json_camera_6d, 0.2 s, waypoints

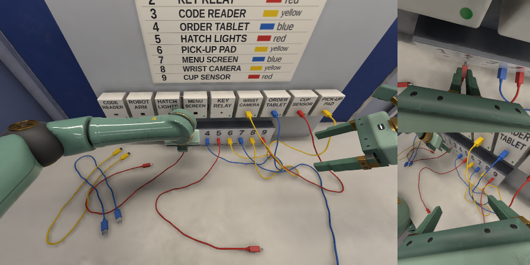R 307 42 370, -55 33 77, 51 -60 62, 108. L -55 46 584, -3 29 96, 100 -1 3, 11. Base. Head -3 44. Camera 499, 0 -72 -70
{"right": {"position": [0.307, 0.042, 0.370], "rotation": [-0.658, -0.735, -0.164, 0.510, -0.595, 0.621], "gripper": 0.108}, "left": {"position": [-0.055, 0.046, 0.584], "rotation": [-0.017, -0.956, 0.292, 0.999, -0.008, 0.031], "gripper": 0.011}, "base": [0.000, 0.000, 0.000], "head": [-0.053, 0.769]}

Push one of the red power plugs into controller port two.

{"right": {"position": [0.307, 0.042, 0.370], "rotation": [-0.658, -0.735, -0.164, 0.510, -0.596, 0.621], "gripper": 0.108}, "left": {"position": [-0.055, 0.044, 0.585], "rotation": [-0.017, -0.956, 0.292, 0.999, -0.008, 0.032], "gripper": 0.000}, "base": [0.000, 0.000, 0.000], "head": [-0.053, 0.769]}
